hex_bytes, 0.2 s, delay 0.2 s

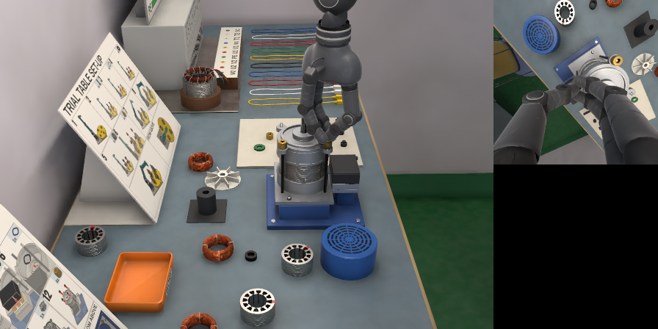R 141 531 961, 1 100 -1, -78 1 63, 0, tips 0 -5 174, 15 5 178, -15 6 177. Base. Camera 727, -2 53 85, 100 3 0

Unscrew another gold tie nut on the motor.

7F98037B57F77F3843FFF800800800800800800800800800800800800
